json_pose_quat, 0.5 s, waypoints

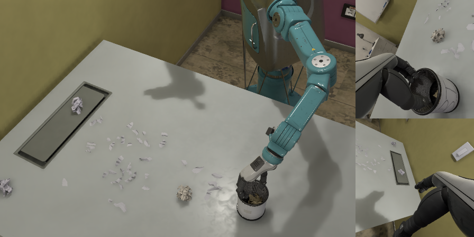R 456 59 411, 0 0 -100, 100 0 0, 96, tips 15 -12 123, 21 106 124, 4 106 125. L 436 764 119, -3 15 -99, -99 -15 0, 45, tips 15 -15 125, 21 -75 126, 4 -76 125. Camera 789 1443 1344, -13 -64 -76, -96 26 -6
{"right": {"position": [0.456, 0.059, 0.411], "rotation": [0.000, -0.707, -0.707, 0.000], "gripper": 0.096, "thumb": [0.015, -0.012, 0.123], "index": [0.021, 0.106, 0.124], "middle": [0.004, 0.106, 0.125]}, "left": {"position": [0.436, 0.764, 0.119], "rotation": [0.050, -0.757, 0.649, 0.060], "gripper": 0.045, "thumb": [0.015, -0.015, 0.125], "index": [0.021, -0.075, 0.126], "middle": [0.004, -0.076, 0.125]}}

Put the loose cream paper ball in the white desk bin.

{"left": {"position": [0.441, 0.761, 0.134], "rotation": [0.051, -0.754, 0.652, 0.060], "gripper": 0.062, "thumb": [0.015, -0.007, 0.124], "index": [0.021, -0.087, 0.126], "middle": [0.004, -0.087, 0.125]}}
